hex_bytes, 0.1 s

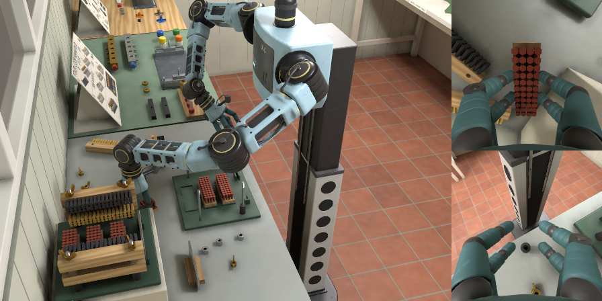R 22 1032 1540, 68 71 -20, -28 0 -96, 34, tips 19 -25 131, 19 25 131, -19 26 131, -19 -26 131. L -284 1031 1118, -1 100 0, 62 0 -79, 28, tips 19 22 130, 19 -23 131, -19 -23 131, -19 22 130. Base. Camera 1115, -1 59 81, 100 1 0

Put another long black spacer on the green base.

800800800800800800B0F8008008008008008008008008008008008008947F47AC8018049FFE10800800800800800800800800800800800800800800800
